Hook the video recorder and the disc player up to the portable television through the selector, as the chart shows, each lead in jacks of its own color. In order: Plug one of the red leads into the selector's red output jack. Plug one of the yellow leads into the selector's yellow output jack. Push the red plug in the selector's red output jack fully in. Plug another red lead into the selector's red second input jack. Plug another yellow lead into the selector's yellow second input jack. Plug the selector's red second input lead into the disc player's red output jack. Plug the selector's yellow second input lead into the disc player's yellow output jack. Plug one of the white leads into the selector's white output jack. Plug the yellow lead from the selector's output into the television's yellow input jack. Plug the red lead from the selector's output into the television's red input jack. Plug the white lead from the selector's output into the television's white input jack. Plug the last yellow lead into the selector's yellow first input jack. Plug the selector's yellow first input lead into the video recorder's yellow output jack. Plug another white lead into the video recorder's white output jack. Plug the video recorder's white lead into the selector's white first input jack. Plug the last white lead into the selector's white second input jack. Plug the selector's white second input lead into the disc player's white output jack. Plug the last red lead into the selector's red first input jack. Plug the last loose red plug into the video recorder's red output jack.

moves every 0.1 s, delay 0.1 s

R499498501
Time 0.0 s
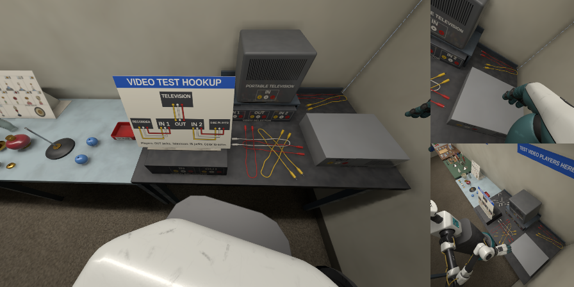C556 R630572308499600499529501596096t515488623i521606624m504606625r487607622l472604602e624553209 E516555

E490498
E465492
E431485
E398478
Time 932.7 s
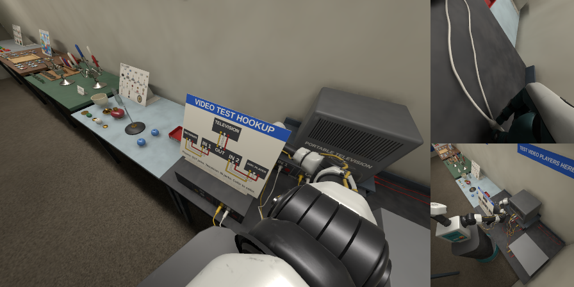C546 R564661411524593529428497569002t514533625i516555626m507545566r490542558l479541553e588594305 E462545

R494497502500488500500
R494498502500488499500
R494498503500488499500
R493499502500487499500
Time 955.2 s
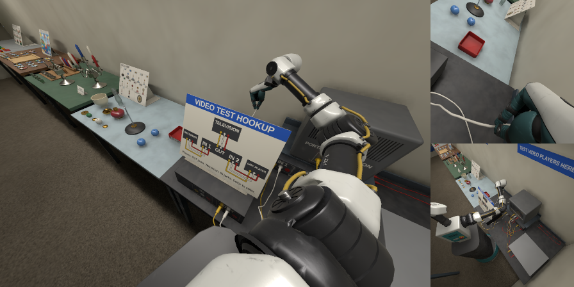C546 R552597406511599493428513568000t513542624i517552626m506545565r490542558l478541553e587567320 E462545

R499463493503492503500
R499463494503492503500
R499462494504492503500
R498463494505491503500
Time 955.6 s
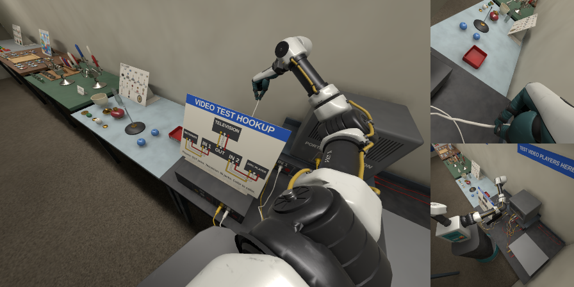C546 R551583405508600497420508560000t513542624i517552626m506545565r490542558l478541553e586564322 E462545

R499462493506491503500
R499462493506491503500
R499462492507492504500
R498465492508492504500
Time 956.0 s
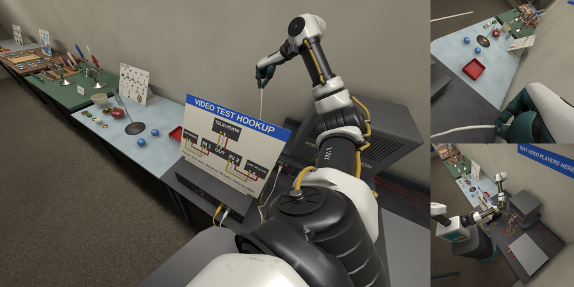C546 R550568403503600506413500550000t513542624i517552626m506545565r490542558l478541553e584562324 E462545

R499465492510491503500
R498465493510491503500
R498463494511491504500
R498463494511492504500
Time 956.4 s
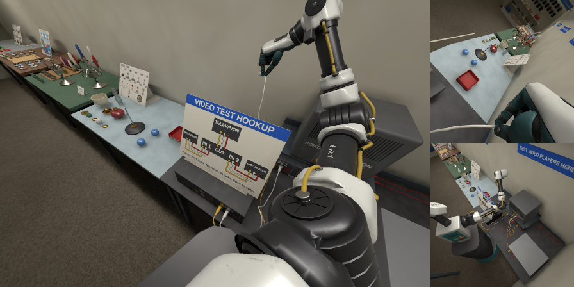C546 R550553401496598520408489537000t513542624i517552626m506545565r490542558l478541553e583558325 E462545

R498464493512492504500
R497464493513492503500
R497464493514492503500
R497464494514493503500
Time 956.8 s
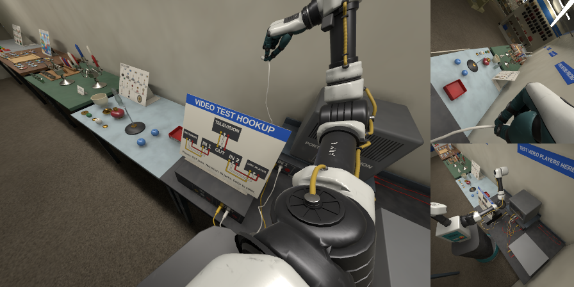C546 R549540400489594534405480525000t513542624i517552626m506545565r490542558l478541553e582556325 E462545

R498464494515493504500
R498464494515494504500
R499465493516494503500
R500465493516495503500
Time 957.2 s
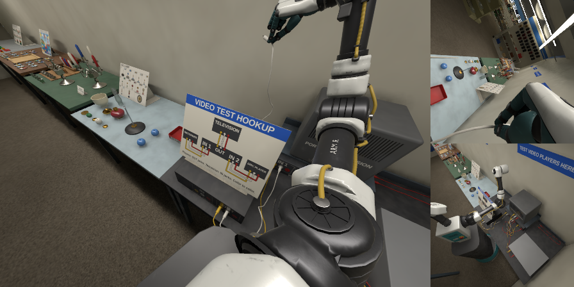C546 R548526398481584551405472511000t513542624i517552626m506545565r490542558l478541553e581554327 E462545

R500464492516495503500
R499464492516495503500
R498466492517496503500
R499467492517497503500
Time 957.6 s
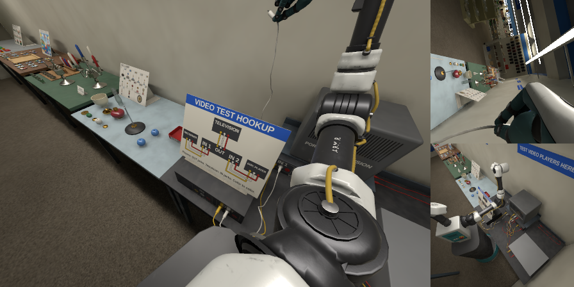C546 R548512396474570566406467497000t513542624i517552626m506545565r490542558l478541553e580552328 E462545

R501466491517497503500
R501465491517497504500
R500466491517498504500
R501468491516498503500
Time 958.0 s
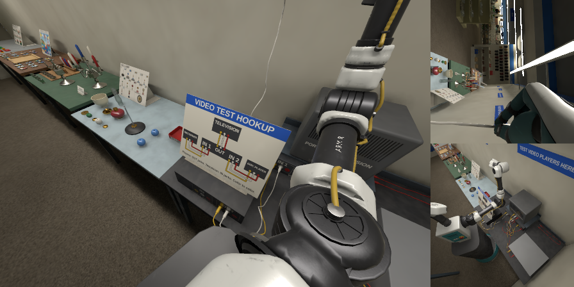C546 R548498394468552579408465485000t513542624i517552626m506545565r490542558l478541553e580550327 E462545

R501471492514499502500
R501476494511499502500
R501482495508500502500
R501489496505500501500
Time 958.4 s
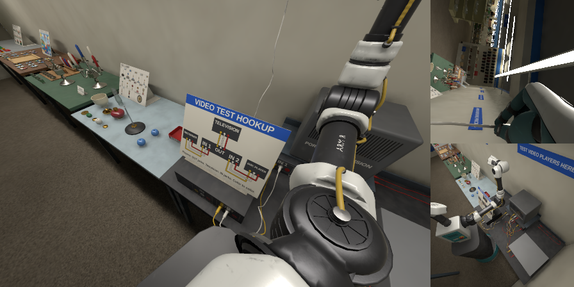C546 R549486391465534587409465477000t513542624i517552626m506545565r490542558l478541553e579548328 E462545

R500494497503500500500
hold
hold
hold
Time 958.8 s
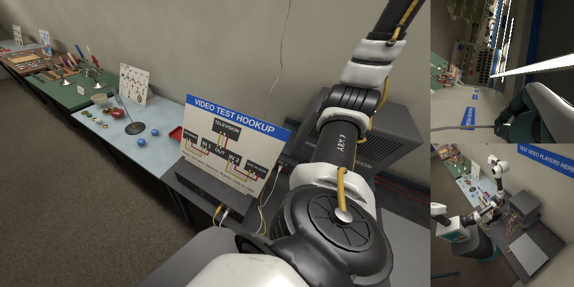C546 R549484391465530589409466475000t513542624i517552626m506545565r490542558l478541553e580548327 E462545

hold
hold
R498498500
hold
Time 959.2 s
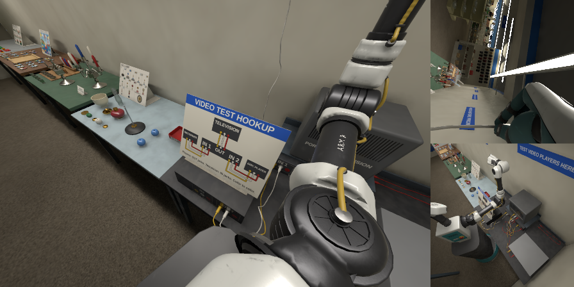C546 R549484391465530589409466475000t513542624i517552626m506545565r490542558l478541553e580548327 E462545

hold
hold
hold
hold
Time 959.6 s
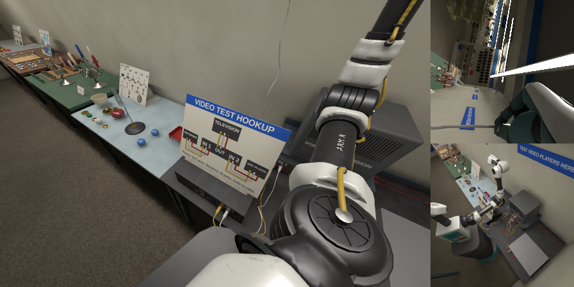C546 R549484391465530589409466475000t513542624i517552626m506545565r490542558l478541553e579548328 E462545

hold
hold
hold
hold
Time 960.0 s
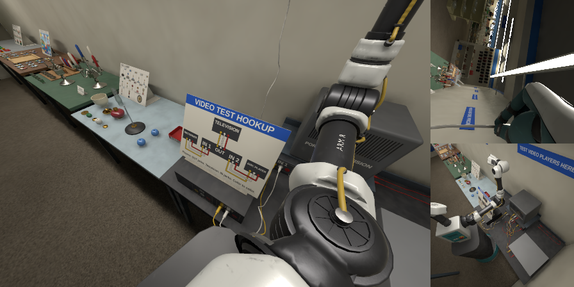C546 R549484391465530589409466475000t513542624i517552626m506545565r490542558l478541553e579548328 E462545

hold
hold
hold
hold
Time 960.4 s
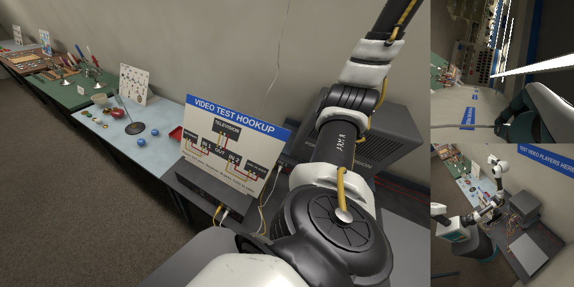C546 R549484391465530589409466475000t513542624i517552626m506545565r490542558l478541553e579548328 E462545

hold
hold
hold
hold
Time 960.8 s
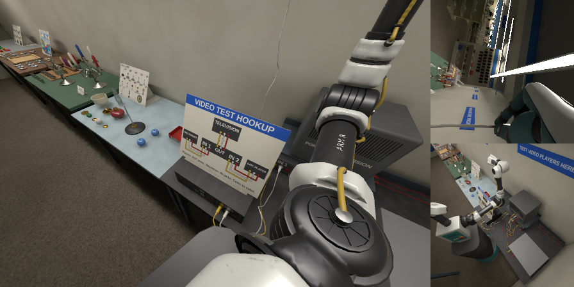C546 R549484391465530589409466475000t513542624i517552626m506545565r490542558l478541553e579548328 E462545

hold
hold
hold
hold
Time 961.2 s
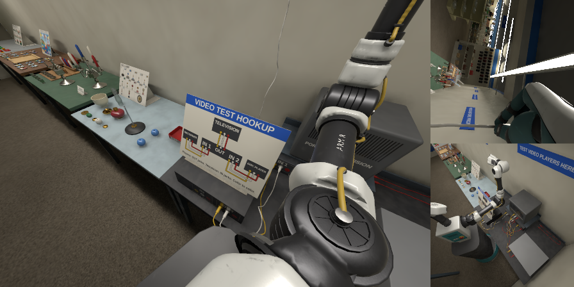C546 R549484391465530589409466475000t513542624i517552626m506545565r490542558l478541553e579548328 E462545

hold
hold
hold
hold
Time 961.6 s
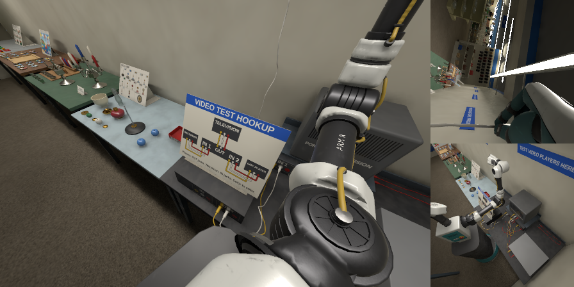C546 R549484391465530589409466475000t513542624i517552626m506545565r490542558l478541553e579548328 E462545

hold
hold
hold
hold
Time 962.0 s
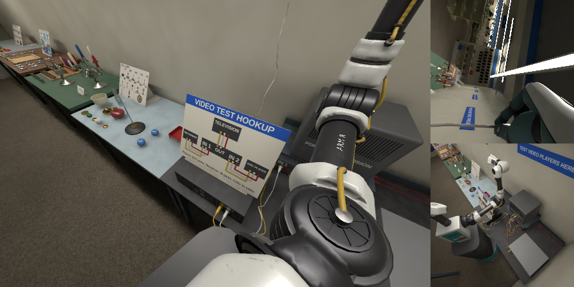C546 R549484391465530589409466475000t513542624i517552626m506545565r490542558l478541553e579548328 E462545

hold
hold
hold
hold
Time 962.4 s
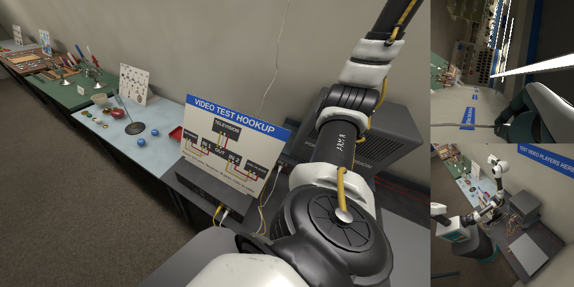C546 R549484391465530589409466475000t513542624i517552626m506545565r490542558l478541553e579548328 E462545

hold
hold
hold
hold
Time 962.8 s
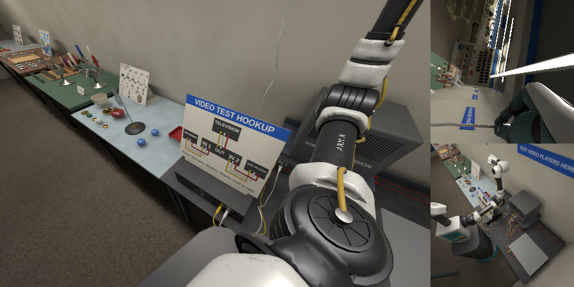C546 R549484391465530589409466475000t513542624i517552626m506545565r490542558l478541553e579548328 E462545

B498501498
B490504491
B478510479
B466516467
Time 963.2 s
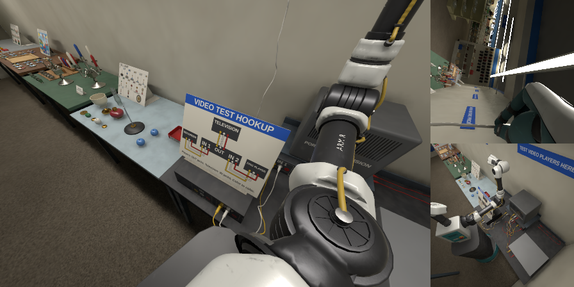C546 R549484391465530588409466475000t513542624i517552626m506545565r490542558l478541553e580548326 E462545

B456522456
B448526448
B443529443
B440530440
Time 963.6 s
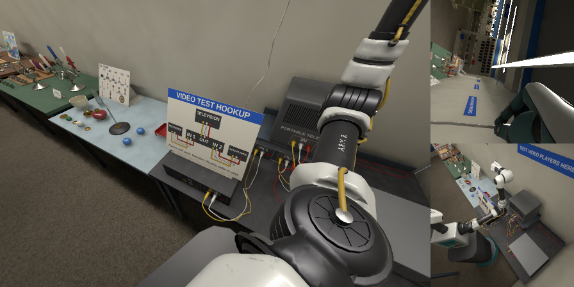C546 R549483389465530589409466475000t513542624i517552626m506545565r490542558l478541553e580548326 E462545

B441530440
B444529443
B449526448
B456522456
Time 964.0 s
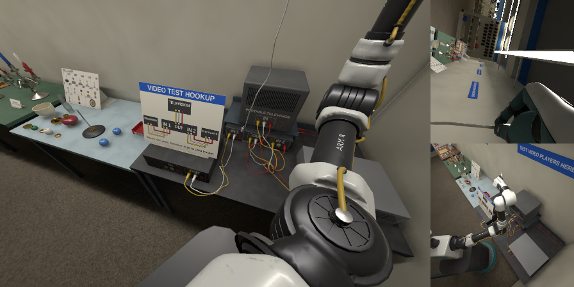C546 R549483391464530589409466475000t513542624i517552626m506545565r490542558l478541553e578548328 E462545

B466516466
B478511478
B491505490
hold
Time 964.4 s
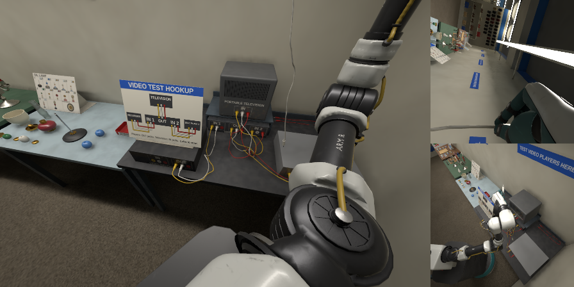C546 R549483392464529589409466475000t513542624i517552626m506545565r490542558l478541553e577548331 E462545

hold
hold
hold
hold
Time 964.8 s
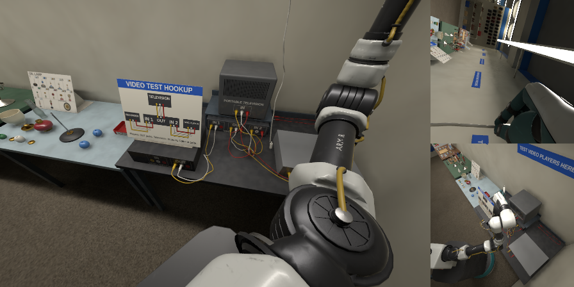C546 R549484391464530588409466475000t513542624i517552626m506545565r490542558l478541553e579548327 E462545

hold
hold
hold
hold
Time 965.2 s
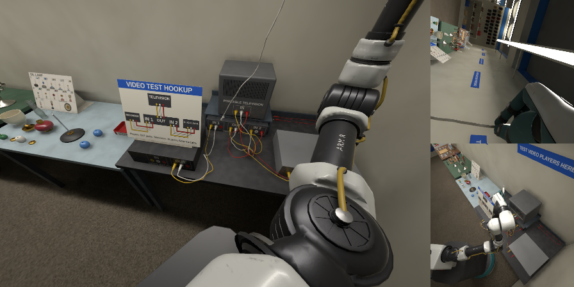C546 R549483391465530589409466475000t513542624i517552626m506545565r490542558l478541553e579548328 E462545

hold
hold
hold
hold
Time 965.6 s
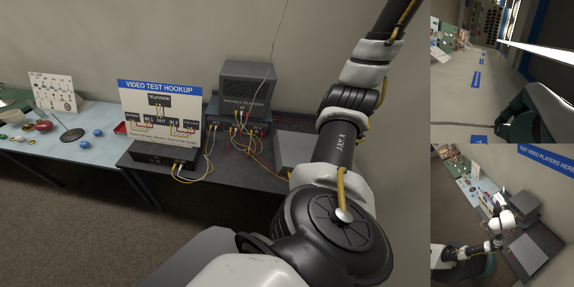C546 R549484391465530589409466475000t513542624i517552626m506545565r490542558l478541553e579548328 E462545

hold
hold
hold
hold
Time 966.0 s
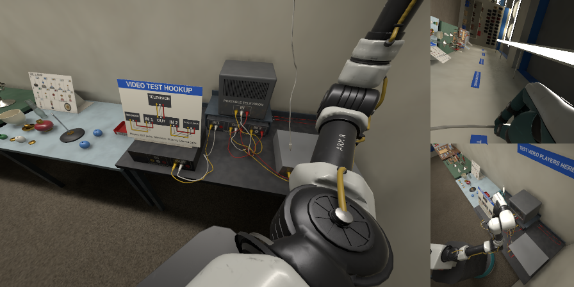C546 R549484391465530589409466475000t513542624i517552626m506545565r490542558l478541553e579548328 E462545

hold
hold
hold
hold
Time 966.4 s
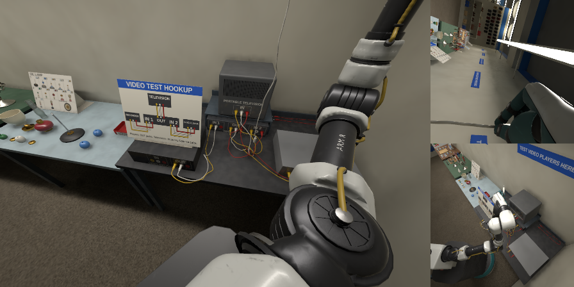C546 R549484391465530589409466475000t513542624i517552626m506545565r490542558l478541553e579548328 E462545

hold
hold
hold
hold
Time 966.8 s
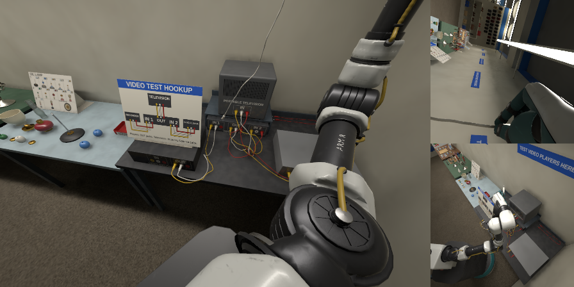C546 R549484391465530589409466475000t513542624i517552626m506545565r490542558l478541553e579548328 E462545

hold
hold
hold
hold
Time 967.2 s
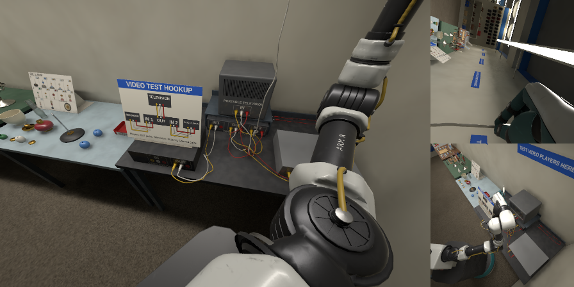C546 R549484391465530589409466475000t513542624i517552626m506545565r490542558l478541553e579548328 E462545

hold
hold
hold
hold
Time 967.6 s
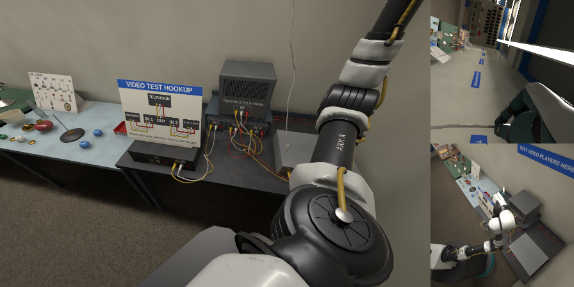C546 R549484391465530589409466475000t513542624i517552626m506545565r490542558l478541553e579548328 E462545

hold
hold
hold
hold
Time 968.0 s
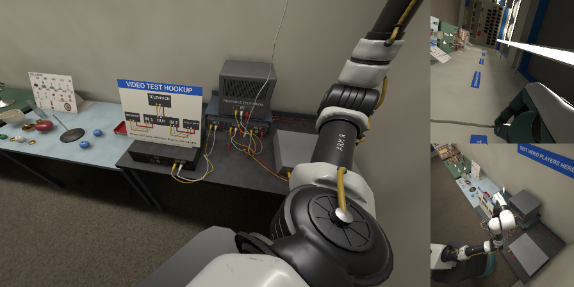C546 R549484391465530589409466475000t513542624i517552626m506545565r490542558l478541553e579548328 E462545

hold
hold
hold
hold
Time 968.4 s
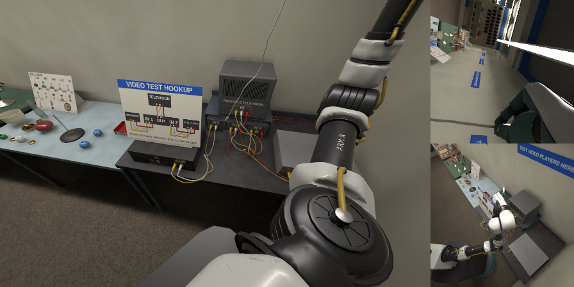C546 R549484391465530589409466475000t513542624i517552626m506545565r490542558l478541553e579548328 E462545

hold
hold
hold
hold
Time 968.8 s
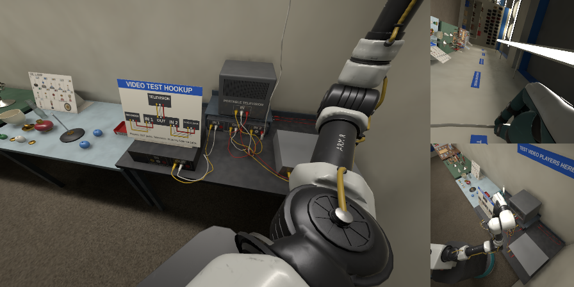C546 R549484391465530589409466475000t513542624i517552626m506545565r490542558l478541553e579548328 E462545

R498498499
R496498499 B500500498
R494498500500499500500 B499499497
R493498500 B499499495
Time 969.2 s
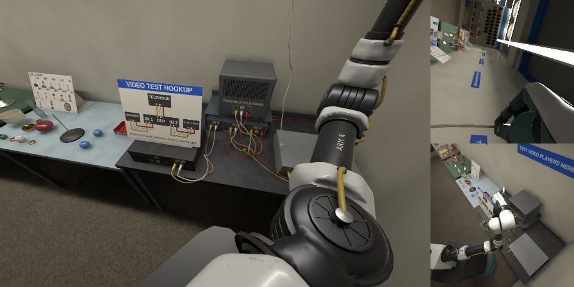C546 R549484391465530589409466475000t513542624i517552626m506545565r490542558l478541553e579548328 E462545

R492498501500499500500 B499499495
R491498501500499500500 B500499493
R487498502500498500500 B499499492
R486499502500498500500 B499499491
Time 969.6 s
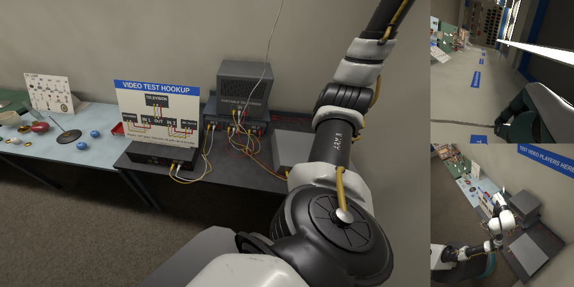C546 R546484392463530588410466474000t513542624i517552626m506545565r490542558l478541553e576548330 E462545

R485499502500498500500 B499498490
R484498501500498500500 B499498489
R483498502500497500500 B498498487
R481498502500497500500 B498498486
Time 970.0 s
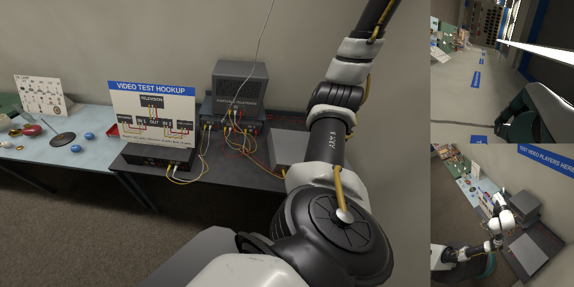C546 R540484393461530587411466471000t513542624i517552626m506545565r490542558l478541553e573548332 E462545

R479498502501497500500 B498497485
R477498502501497500500 B498497485
R477498503500497500500 B498497484
R476498502500497500500 B498497483
